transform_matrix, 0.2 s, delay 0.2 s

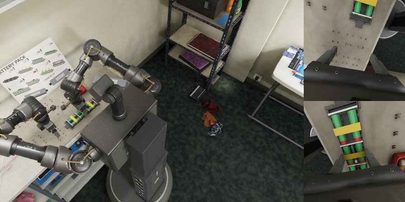R 430 5 894, 0 0 -100, 100 -3 0, 60. L 437 215 954, 0 0 -100, -100 3 0, 100. Base. Camera -391 322 2172, 33 -43 -84, -79 -61 0
right matrix: 0.034 0.999 -0.001 0.430 0.999 -0.034 0.000 0.005 0.000 -0.001 -1.000 0.894; gripper: 0.060
left matrix: -0.034 -0.999 0.004 0.437 -0.999 0.034 0.000 0.215 0.000 -0.004 -1.000 0.954; gripper: 0.100
base: 0.000 0.000 0.000

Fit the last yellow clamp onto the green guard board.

right matrix: 0.034 0.999 0.001 0.430 0.999 -0.034 0.000 0.005 0.000 0.001 -1.000 0.891; gripper: 0.073
left matrix: -0.034 -0.999 0.004 0.437 -0.999 0.034 0.002 0.215 -0.002 -0.004 -1.000 0.954
